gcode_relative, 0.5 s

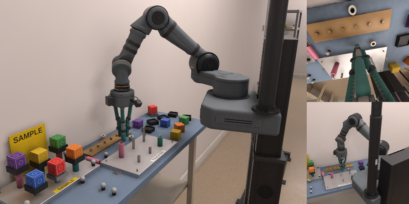R 490 88 52, 0 0 -100, 34 -94 0, 19. Base. Camera 46 1133 543, 27 -92 -29, -96 -28 0

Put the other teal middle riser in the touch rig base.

G91 G1 X-48.0 Y35.4 Z58.9 A0.0 B0.0 C0.0 S0.0
